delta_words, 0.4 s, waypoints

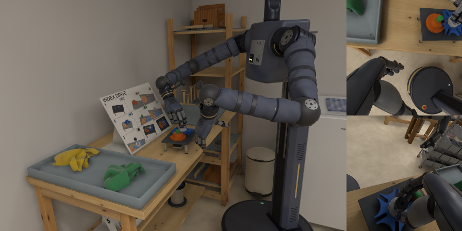R 22 415 1211, 21 97 7, 29 1 -96, 22, tips 15 28 124, 25 65 125, 6 66 125, -10 43 56, -22 42 51. L 144 376 943, 60 64 47, 77 -63 -12, 96, tips 15 12 123, 21 -106 124, 4 -106 125, -13 -107 122, -28 -104 102. Base. Camera 1375, -1 30 96, 100 5 0

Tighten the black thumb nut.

R left 1 near 1 cw 17 close 14t501514496i498493498m499492497r500499500l501499501 L right 0 B500500500
